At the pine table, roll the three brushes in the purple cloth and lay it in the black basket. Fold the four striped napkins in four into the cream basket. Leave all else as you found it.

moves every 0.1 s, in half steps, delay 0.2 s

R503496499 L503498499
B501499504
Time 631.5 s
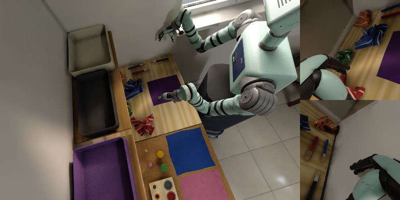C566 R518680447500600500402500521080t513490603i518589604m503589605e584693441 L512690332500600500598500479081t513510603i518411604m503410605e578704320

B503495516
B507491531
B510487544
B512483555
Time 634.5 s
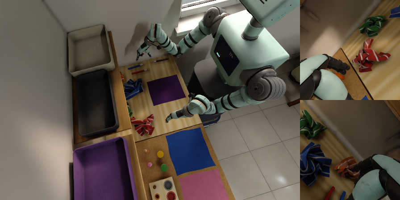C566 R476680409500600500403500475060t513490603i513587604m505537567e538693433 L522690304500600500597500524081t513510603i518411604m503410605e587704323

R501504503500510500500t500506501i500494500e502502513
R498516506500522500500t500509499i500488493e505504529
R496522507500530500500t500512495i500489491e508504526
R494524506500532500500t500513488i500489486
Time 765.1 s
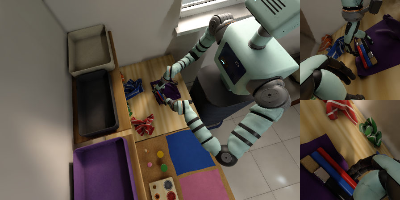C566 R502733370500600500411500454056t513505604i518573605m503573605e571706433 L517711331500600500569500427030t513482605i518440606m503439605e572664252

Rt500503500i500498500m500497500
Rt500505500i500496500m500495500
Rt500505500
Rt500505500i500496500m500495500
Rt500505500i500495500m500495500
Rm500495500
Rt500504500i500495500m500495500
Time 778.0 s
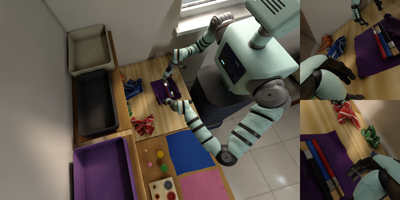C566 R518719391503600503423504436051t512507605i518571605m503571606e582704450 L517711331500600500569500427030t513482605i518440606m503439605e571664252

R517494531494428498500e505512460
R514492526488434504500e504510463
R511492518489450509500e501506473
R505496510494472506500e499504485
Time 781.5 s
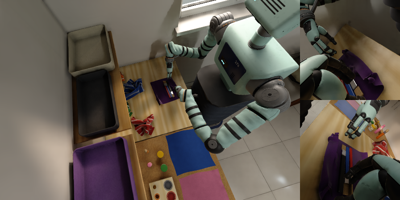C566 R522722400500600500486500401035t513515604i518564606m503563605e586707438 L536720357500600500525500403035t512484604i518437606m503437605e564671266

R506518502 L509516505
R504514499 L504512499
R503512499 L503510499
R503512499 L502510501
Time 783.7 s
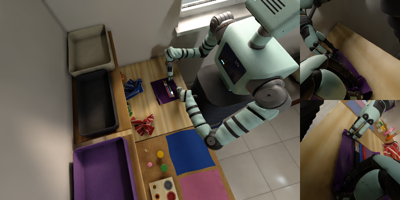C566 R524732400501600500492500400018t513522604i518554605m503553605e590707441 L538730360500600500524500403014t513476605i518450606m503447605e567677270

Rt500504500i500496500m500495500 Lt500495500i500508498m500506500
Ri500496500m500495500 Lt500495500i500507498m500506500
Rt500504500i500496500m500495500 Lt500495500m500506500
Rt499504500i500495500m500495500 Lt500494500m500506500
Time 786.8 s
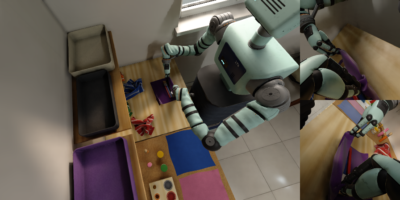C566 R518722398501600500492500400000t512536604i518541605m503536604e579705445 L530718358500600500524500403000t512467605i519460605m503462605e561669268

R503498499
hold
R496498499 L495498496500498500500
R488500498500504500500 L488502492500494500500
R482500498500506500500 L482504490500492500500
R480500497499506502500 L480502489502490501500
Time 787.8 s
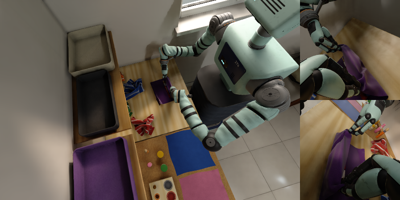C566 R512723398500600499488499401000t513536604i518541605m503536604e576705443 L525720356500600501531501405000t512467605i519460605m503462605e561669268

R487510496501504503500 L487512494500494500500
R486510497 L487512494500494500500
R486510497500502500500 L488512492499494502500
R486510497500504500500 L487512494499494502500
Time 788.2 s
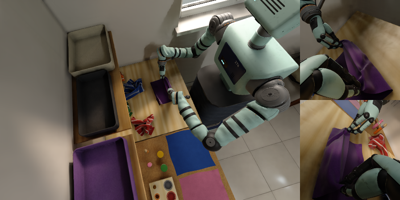C566 R508725397500600500484500401000t512536604i518541605m503536604e574706439 L521722354500600501536501407000t512467605i519460605m503462605e562670268

R490508499 L489510494500494500500
R494506498 L494510498
R498506499 L498508499
R498506499 L498508499
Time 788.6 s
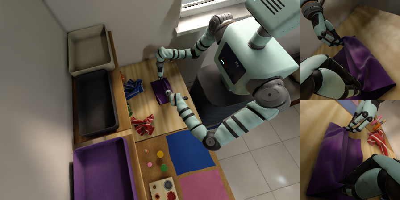C566 R505728397500600500482500402000t512536604i518541605m503536604e572706437 L518725353500600500540500408000t512467605i519460605m503462605e562672269

R499506497 L498508499
R499506497 L496508499
R498504499 L499506497
hold
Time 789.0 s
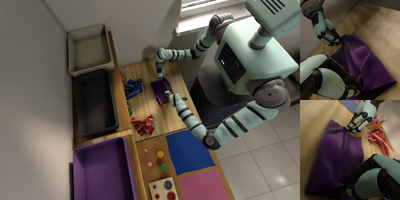C566 R504730396500600500482500402000t512536604i518541605m503536604e572706437 L517728353500600500540501409000t512467605i519460605m503462605e563673270

hold
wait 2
L502498501
R503500499 L504502501
R504504499 L506504500
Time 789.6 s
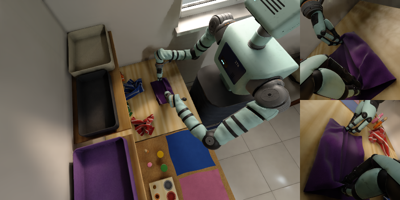C566 R504731396500600500482500402000t512536604i518541605m503536604e572706436 L517729352500600500540501409000t512467605i519460605m503462605e563673270

R506506500 L506506500
R506506502 L508506501
R504502501
L502500501
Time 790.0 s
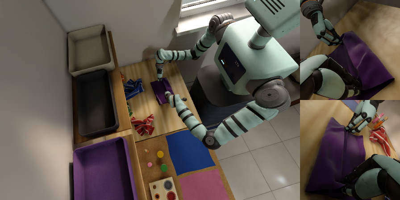C566 R504732396500600500482500402000t512536604i518541605m503536604e573706436 L517730353500600500540501409000t512467605i519460605m503462605e563674270

hold
hold
Rt504527485i497481490 Lt505469484i496520489m501508495
Rt503517491i498489494m501499498 Lt503479490i497511494m500501497
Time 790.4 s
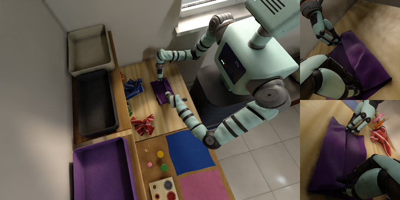C566 R504733396500600500482500402000t512536604i518541605m503536604e573706436 L518731353500600500540501409000t512467605i519460605m503462605e564675270

Rt501498498i500505499m500513501 Lt502499497i499493500m500488500
Rt500483501i500517501m500522502 Lt501514500i499482501m500477503
Rt500481501i500516501m500522502 Lt500518500i497480500m501481501
Rt500481501i500517500m500516500 L503496499t500518501i498483500m501486500
Rt500492500i500508499m500507500 Lt500508500i499493499m500495498
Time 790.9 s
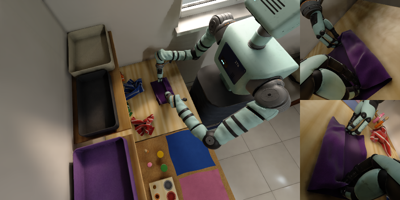C566 R504733397500600500482500402008t512530604i518550605m503550605e573706436 L518731353500600500540501409009t513471604i519450606m503448606e564675270

Ri500503499m500502500 Lt500502500m500498499
Li500501500
Rt500501500i500499500
hold
R499494502 L501494496
R498490506 L500492494
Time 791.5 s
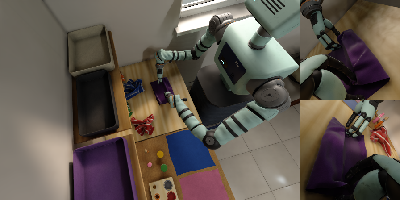C566 R504733397500600500482500402031t512517604i518561605m503561605e573706436 L518731353500600500540501409030t513482604i518439605m504439605e564675270

R498490506e494498498 L500490494
R496490505e493500496 L501488492
R495484503 L497484490
R493478502 L494478492
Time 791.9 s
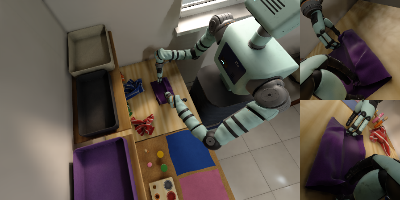C566 R504732398500600500482500402030t512518604i518561605m503561605e573706436 L517730352500600500540501409030t513482604i518440605m504439605e564674269

R491474501 L494476494
R490474503 L496476494
R490474503 L496474494
R489474501 L492474493
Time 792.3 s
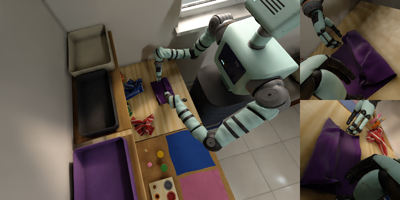C566 R502728398500600500482500402030t512518604i518561605m503561605e570705437 L516726350500600500540501409030t513482604i518440605m504439605e563671268

R477476494500506500500 L478478490500490500500
R462480487500514500500e469494479 L461482489500478500500
R457482483500518500500e467494472 L455484491500472500500
R457480483499518502500e466492476 L455484491500472500500
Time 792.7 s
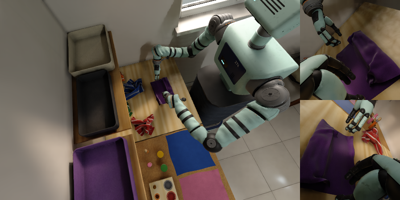C566 R498723398500600500480500402030t512518604i518561605m503561605e565703439 L513722348500600500543500410030t513482604i518440605m504439605e561668267

R457480483499516502500e467490478 L455482489500474500500
R461482485499514502500e469490479 L459482490499474502500
R478488490502510501500 L476486496499484502500
R495494496
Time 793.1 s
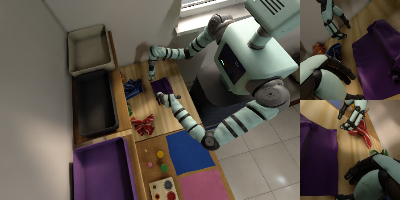C566 R488720394500600499468499405030t512518604i518561605m503561605e558702434 L502719346501600500561500421030t513482604i518440605m504439605e559667269

L501496498
R503496499499500502500
hold
L502498501500498500500
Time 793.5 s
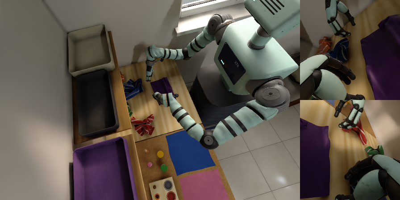C566 R485719393500600500464500407030t512518604i518561605m503561605e555701432 L499717346500600500566500425030t512482604i518440605m504439605e558666270

L503502505500486500500
L502506511500472500500
L504506514500466500500
L506506515499466502500
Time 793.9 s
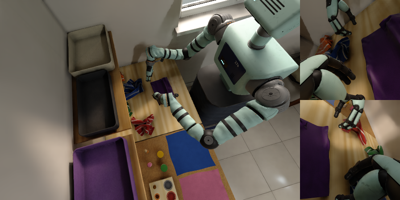C566 R485719393500600500464500407030t512518604i518561605m503561605e555701432 L499718346500600500570500428030t512482604i518440605m504439605e558667270

L504506514499468502500
L504506514500466500500
L502506513500466500500
L502506511499466502500
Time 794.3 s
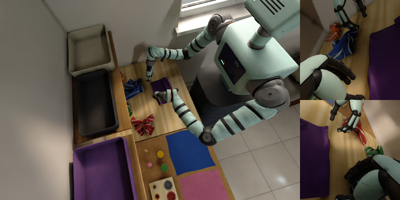C566 R485719393500600500464500407030t512518604i518561605m503561605e555701432 L499720349500600500586500448030t512482604i518440605m504439605e559672275

L504504514499466502500
L504504514500468500500
L504506514500468500500
L504506512499466502500
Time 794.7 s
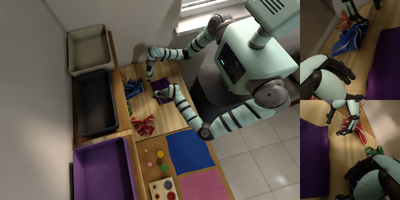C566 R485719393500600500464500407030t512518604i518561605m503561605e555701432 L499722352500600500596500473030t512482604i518440605m504439605e560677282

L504506512499466502500
L502506511499470502500
L501510509500482500500
L503514503
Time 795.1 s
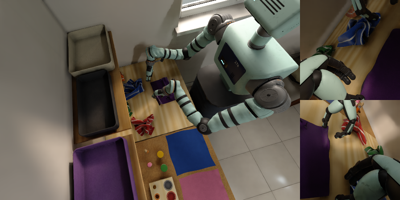C566 R485719393500600500464500407030t512518604i518561605m503561605e555701432 L499724355500600500600500498030t512482604i518440605m504439605e561682290

L502516501
L503516499
L504516501
L502514501
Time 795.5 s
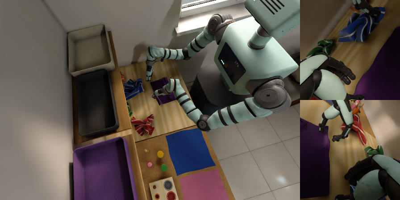C566 R485719393500600500464500407030t512518604i518561605m503561605e555701432 L499727357500600500600500506030t512482604i518440605m504439605e562684294

L502512501
L504508501
L503508499
L503508499
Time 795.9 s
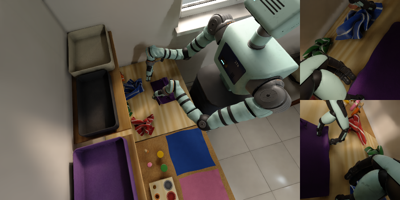C566 R485719393500600500464500407030t512518604i518561605m503561605e555701432 L499731357500600500600500506030t512482604i518440605m504439605e563685295

hold
hold
hold
L499500497t501507500i500493500m500494500
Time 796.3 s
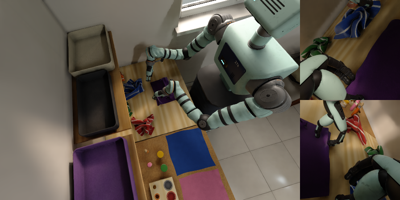C566 R485719393500600500464500407030t512518604i518561605m503561605e555701432 L499733357500600500600500506030t512482604i518440605m504439605e563685295

L495500496t501509500m500493500
L492500497t501510500
L494498498t500508500i500497500
Lt500506500i500498500m500498501
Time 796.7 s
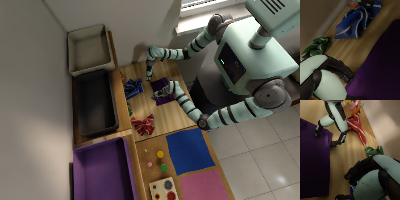C566 R485719393500600500464500407030t512518604i518561605m503561605e555701432 L498733357500600500600500506040t513487604i518434605m504434605e563685295

L501498498i500498500
Lm500498501
Lt500497500
Lt500495500i500503500m499500500
Lt500493500i500504500m500501500
L498500499t500497500i500501500m500499500
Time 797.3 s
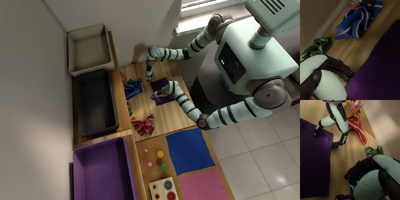C566 R485719393500600500464500407030t512518604i518561605m503561605e555701432 L498733357500600500600500506048t513493604i518432605m504433605e562685295

L494500498t500502500i500496500m500496500
L494498498t500506500i500492500m500493500
L494498498t500506500i500492500m500492500
Lt500505500i500495500
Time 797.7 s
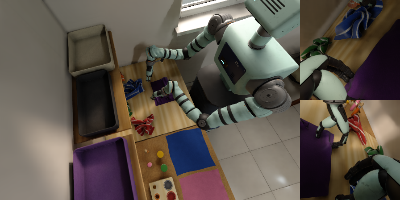C566 R485718393500600500464500407030t512518604i518561605m503561605e555701432 L497733357500600500600500506044t513490604i518433605m503433605e562684296

L501498498t500504500i500498500m500495501
Lm500496501
Lm500498501
Lt500499500
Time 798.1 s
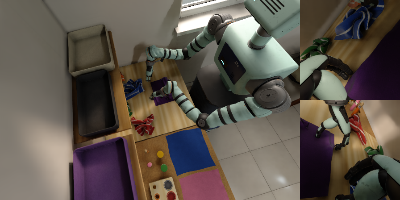C566 R485719393500600500464500407030t512518604i518561605m503561605e555701432 L496733357500600500600500506057t513495604i518426605m503426605e561684296

Lt500496500i500503500m500502500
L501492496t500491500i500509500m500508500
L504484495t500487500i500512500m500512500
L504480493t500497500i500504500m500506500
L504480493500502500500t500492500i500505500e495492490
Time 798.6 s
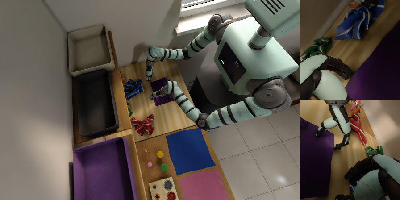C566 R485719393500600500464500407030t512518604i518561605m503561605e555701432 L496732357500600500600500506053t513493604i518429605m504427605e561684296

L504486493500512500500t500499500i500502500m500502500e492486480
L503492492500522500500t500497500i500504500m500504500
L501496490500528500500t500496500i500503500m500503500
L500494487500530500500t501484497i500510498m500505499
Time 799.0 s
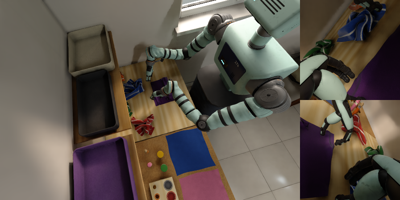C566 R485718393500600500464500407030t512518604i518561605m503561605e555701432 L496729355500600500600500502037t513485605i518437605m504434605e561683293

L501494490500530500500t500498500i500502500m500501500
L503496491502528501500t500502500i500498500m500501500
L501496490502528501500
L501494490500528500500
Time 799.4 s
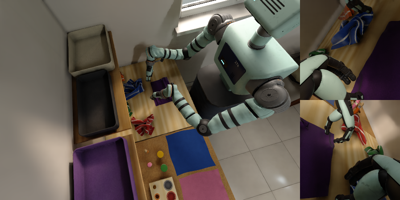C566 R485719393500600500464500407030t512518604i518561605m503561605e555701432 L496729353500600499598500480022t513476603i518444604m504439605e560679286

L501494490500528500500
L501496490501530498500
L500496487501530498500
L501494490500528500500
